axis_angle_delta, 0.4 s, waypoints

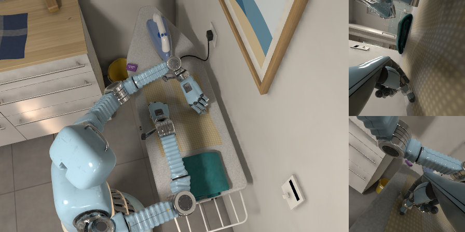R 382 307 895, 0 0 -100, 1 100 0, 7, tips 17 68 127, 16 112 127, 7 70 82, -9 63 72, -20 61 63. L 609 304 894, 58 -3 -82, 1 100 -2, 15, tips 16 -60 127, 16 -114 127, 6 -70 81, -9 -63 71, -20 -61 62. Camera 289 -427 2337, 11 44 -89, 97 -26 -1

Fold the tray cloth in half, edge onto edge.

right position: 0.1 0.0 -0.3; rotation: -0.97 0.24 0.02 0.3; gripper: 0.0; thumb: -0.1 0.2 0.1; index: 0.0 -0.7 0.0; middle: 0.0 -0.1 0.0; ring: 0.0 0.0 0.0; little: 0.0 0.0 0.0
left position: 0.0 0.1 -0.7; rotation: 0.09 0.99 -0.06 0.5; gripper: 1.1; thumb: 0.0 0.0 0.0; index: 0.0 0.5 0.0; middle: 0.0 0.1 0.0; ring: 0.0 0.0 0.0; little: 0.0 0.0 0.0
